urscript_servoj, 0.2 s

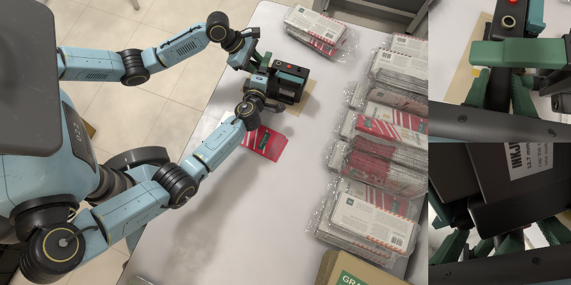R joints 43 -16 -23 41 -107 26 19, 641 148 76, 61 76 -23, -15 -17 -97, 95. L joints 38 8 -10 76 37 -76 146, 626 148 73, 49 -46 -74, -70 -72 -1, 32. Torso joints 230. Camera 363 -384 999, 3 36 -93, 93 -35 -10
servoj([0.7532, -0.2726, -0.4033, 0.7121, -1.8682, 0.4457, 0.3370]) # right
rq_move(35) # right
servoj([0.6589, 0.1412, -0.1789, 1.3199, 0.6463, -1.3287, 2.5417]) # left
rq_move(180) # left
set_torso([0.230])

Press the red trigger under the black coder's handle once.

servoj([0.7532, -0.2727, -0.4035, 0.7117, -1.8687, 0.4457, 0.3379]) # right
servoj([0.6567, 0.1405, -0.1771, 1.3196, 0.6489, -1.3227, 2.5387]) # left
rq_move(254) # left
